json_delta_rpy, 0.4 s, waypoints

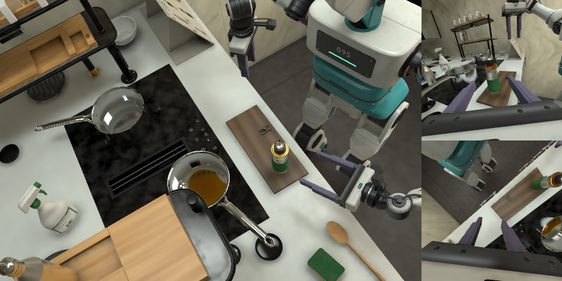R 339 -226 257, 0 0 -100, 92 40 0, 56. L 460 130 145, 15 -97 -18, -99 -15 0, 95. Base. Camera 885 374 1281, -23 -43 -87, -68 71 -17

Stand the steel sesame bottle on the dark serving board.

{"done": true}
